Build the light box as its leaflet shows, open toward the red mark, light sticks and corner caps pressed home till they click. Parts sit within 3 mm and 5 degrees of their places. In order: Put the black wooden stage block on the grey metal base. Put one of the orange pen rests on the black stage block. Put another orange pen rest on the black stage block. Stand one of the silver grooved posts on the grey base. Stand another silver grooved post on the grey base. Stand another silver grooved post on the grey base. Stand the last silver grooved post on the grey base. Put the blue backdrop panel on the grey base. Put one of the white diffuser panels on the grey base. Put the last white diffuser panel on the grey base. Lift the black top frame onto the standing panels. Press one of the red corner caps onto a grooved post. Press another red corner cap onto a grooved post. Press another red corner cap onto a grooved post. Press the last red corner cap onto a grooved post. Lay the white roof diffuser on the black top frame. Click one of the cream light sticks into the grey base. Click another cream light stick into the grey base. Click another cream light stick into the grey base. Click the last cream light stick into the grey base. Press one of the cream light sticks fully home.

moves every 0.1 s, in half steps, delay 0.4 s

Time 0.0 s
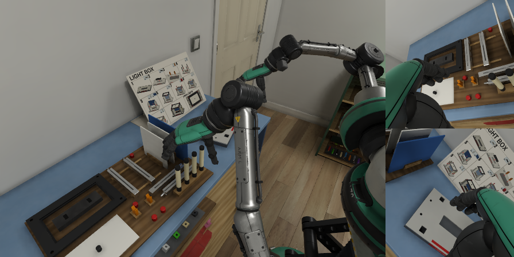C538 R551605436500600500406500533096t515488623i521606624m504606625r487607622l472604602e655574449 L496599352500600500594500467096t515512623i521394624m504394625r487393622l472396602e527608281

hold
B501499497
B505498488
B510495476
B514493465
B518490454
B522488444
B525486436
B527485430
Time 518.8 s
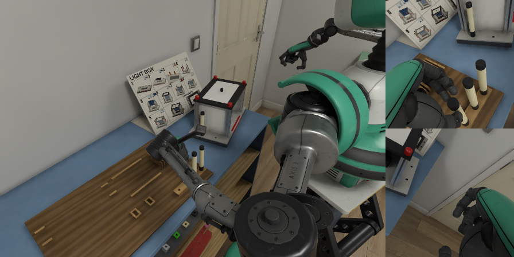C538 R615603501500600500424500565030t516516607i516578608m507543574r490540566l479539560e709567449 L490633381533594509526501403022t515472624i523433625m506436626r490459566l479461559e522571283

Li500505500
Lt500497499i500501500m500502499
Lt501487497i500503498m500506497r500500499l500500499
Lt502480494i499505497m500509496r500500497l500500497
Lt502482495i499507498l501500497
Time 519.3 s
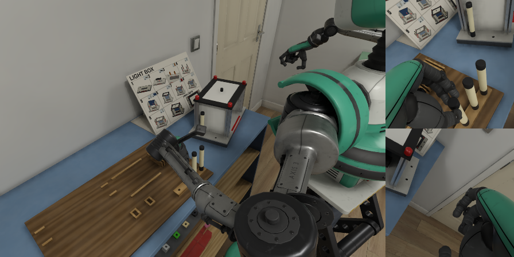C538 R615603501500600500424500565030t516516607i516578608m507543574r490540566l479539560e709567449 L490633381533594509526501403013t515468625i524440625m506441626r490459566l479461559e522571283

Li498507498m499509496r500500497
L499496498i498508498m499510496r500500497l501499498
L499492498t502483494i498508497m499510495l500500498
L500488500r500500497l500500498
L501484502l500500498
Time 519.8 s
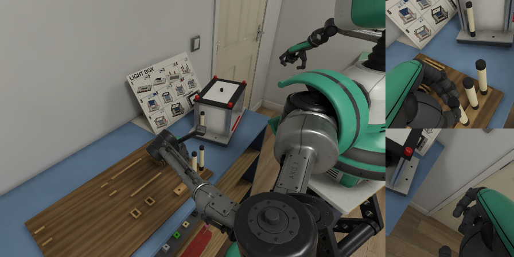C538 R614603501500600500424500565030t516516607i516578608m507543574r490540566l479539560e709567449 L490634381533594509526501403010t515466624i524440625m507442626r490459563l479460557e522571283

L501482502r500499497l500499498
L502482501
L500480500
L500474500r499499498l500499498
L500472500
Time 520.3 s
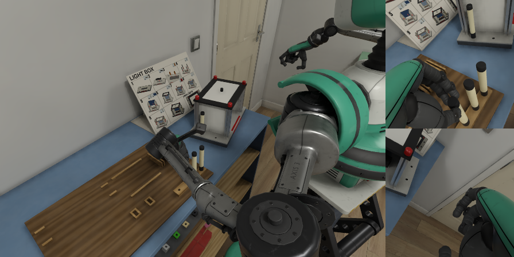C538 R614603501500600500424500565030t516516607i516578608m507543574r490540566l479539560e709567449 L490631381532594509526501403010t515466624i523440625m506442626r490460559l479460554e522571283

L500474500
L500482500
L500490500
L500496500
hold
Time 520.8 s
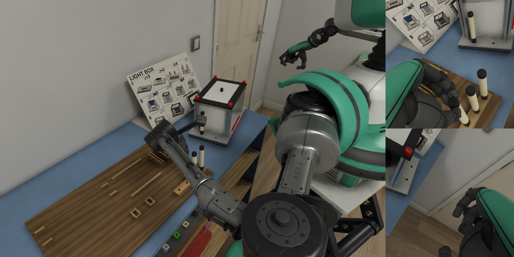C538 R614603501500600500424500565030t516516607i516578608m507543574r490540566l479539560e709567449 L490625381533594509526501403010t515466624i523440625m506442626r490458556l478458551e523571283

hold
L499500502
L495498505
L487496515
L477492529500498500500e468506518
L466490545500496500500
